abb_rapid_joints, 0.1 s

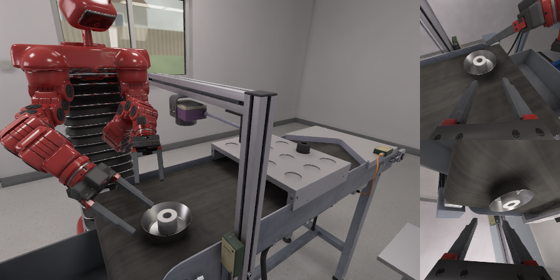R joints 27 28 -15 7 33 -24 -23, 851 -46 913, 56 58 -59, -55 79 27, 57. L joints -2 14 -29 30 -48 -35 146, 704 29 907, 75 -23 -62, -30 -96 0, 57. Torso joints 500. Camera 1246 -134 1235, -77 53 -35, 56 83 2
T_ROB_R: MoveAbsJ [27.2,28.0,-15.4,7.0,32.9,-23.9,-23.1], vmax, fine, tool0;
T_ROB_R: g_MoveTo 57.5;
T_ROB_L: MoveAbsJ [-2.4,14.3,-29.0,30.4,-47.8,-34.7,145.8], vmax, fine, tool0;
T_ROB_L: g_MoveTo 56.8;
Set_torso [499.6];

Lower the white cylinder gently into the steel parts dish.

T_ROB_R: MoveAbsJ [29.0,27.2,-15.6,9.4,32.1,-26.4,-20.9], vmax, fine, tool0;
T_ROB_R: g_MoveTo 62.4;
